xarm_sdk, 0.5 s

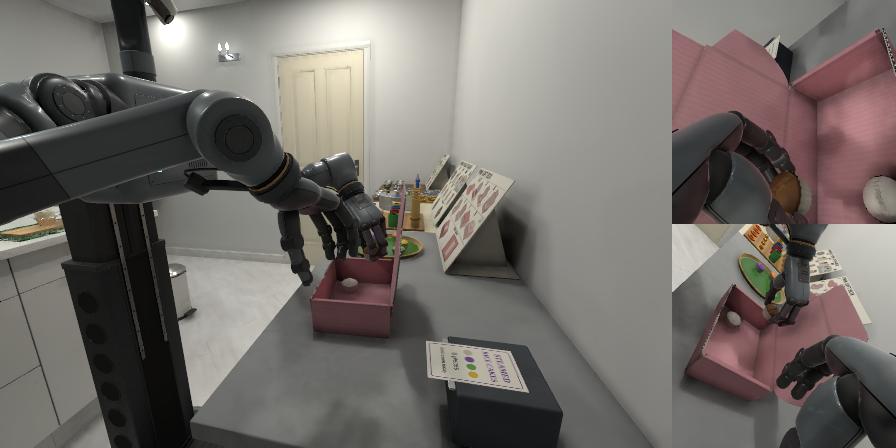R 517 -219 197, 23 4 -97, 29 95 10, 62, tips 16 7 124, 27 86 125, 6 86 125, -16 86 121. L 555 77 112, 22 16 -96, -59 81 0, 35, tips 16 -20 124, 26 -71 125, 6 -73 125, -14 -42 56. Base. Camera 638 -622 362, -23 94 -25, 97 23 -2
right.set_servo_cartesian([517.3, -218.9, 196.5, 174.0, 12.0, 162.1])
right.set_gripper_position(552)
right.move_thumb(16.4, 6.9, 123.6)
right.move_index(27.1, 85.8, 124.6)
right.move_middle(5.6, 85.9, 124.6)
right.move_ring(-16.1, 86.3, 121.4)
left.set_servo_cartesian([554.7, 77.2, 111.5, 179.8, 15.7, -144.1])
left.set_gripper_position(314)
left.move_thumb(16.5, -19.6, 123.6)
left.move_index(25.7, -70.5, 124.8)
left.move_middle(5.6, -72.5, 124.9)
left.move_ring(-13.5, -42.2, 56.3)
base.move(0.0, 0.0, 0.0)

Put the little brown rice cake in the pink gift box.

right.set_servo_cartesian([517.0, -218.4, 196.4, 174.0, 12.0, 162.1])
right.move_thumb(16.5, 7.7, 123.6)
right.move_index(26.9, 86.0, 124.6)
right.move_middle(5.6, 85.2, 124.6)
right.move_ring(-15.8, 85.6, 121.3)
left.set_servo_cartesian([555.8, 69.6, 100.6, 180.1, 15.8, -143.7])
left.set_gripper_position(183)
left.move_thumb(17.8, -27.5, 122.7)
left.move_index(25.8, -66.7, 124.2)
left.move_middle(5.6, -68.1, 123.8)
left.move_ring(-13.4, -42.3, 56.2)
